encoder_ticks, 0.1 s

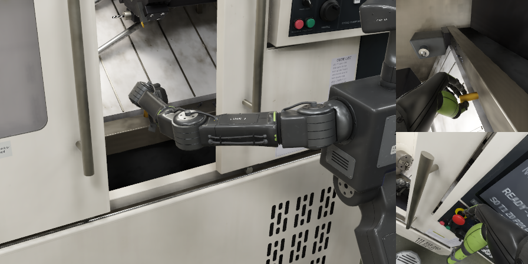R joints 166 -5 -95 37 -58 115 -132, 296 31 823, 0 0 -100, 100 0 0, 96, tips 15 -12 123, 21 106 124, 4 106 125, -13 107 122, -28 104 102. L joints 74 53 -74 55 -50 42 51, 697 388 298, 82 9 -57, -9 100 2, 14, tips 15 -33 124, 22 -62 125, 4 -62 124, -13 -58 122, -28 -60 110. Torso joints 436. Camera -953 1103 1159, 77 -43 -47, -47 -88 3
3935,1987,968,2466,1384,3358,543,96,15,-12,123,21,106,124,4,106,125,-13,107,122,-28,104,102,2891,2647,1206,2675,1484,2522,2634,14,15,-33,124,22,-62,125,4,-62,124,-13,-58,122,-28,-60,110,436

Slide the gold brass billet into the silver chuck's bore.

3936,1989,969,2469,1384,3358,544,96,15,-12,123,21,106,124,4,106,125,-13,107,122,-28,104,102,2977,2658,1139,2718,1384,2520,2726,0,17,-45,120,21,-52,122,4,-60,123,-13,-57,122,-28,-59,110,436
